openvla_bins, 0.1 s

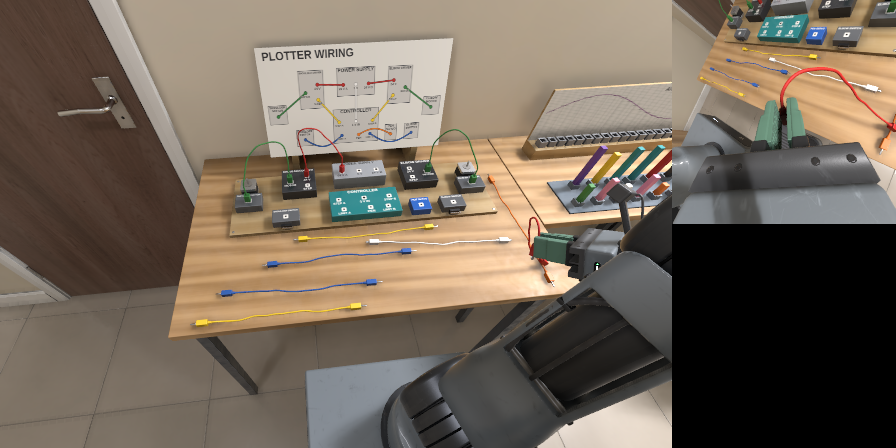R 370 39 579, -64 -14 75, 75 -31 58, 11. Base. Head -7 52. Camera 693, 0 -62 -78

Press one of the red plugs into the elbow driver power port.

120 116 145 135 129 130 0 128 128 128 128 128
